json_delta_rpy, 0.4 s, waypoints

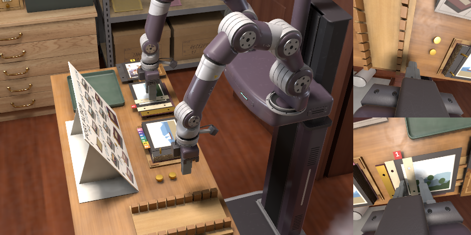R 390 -241 915, -1 0 -100, -5 -100 0, 36. L 419 247 967, -1 0 -100, -6 -100 0, 0. Base. Camera 842 1343 2129, -26 -73 -63, -95 32 2

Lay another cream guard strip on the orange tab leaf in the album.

{"right": {"position": {"x": -3.2, "y": 0.4, "z": -17.2}, "rotation": {"roll": 0.0, "pitch": -0.1, "yaw": 0.0}}, "left": {"position": {"x": -0.1, "y": -0.2, "z": 0.1}, "grip": 0.04}, "base": {"forward": 0.2, "left": 0.1, "turn_left": 0.0}}
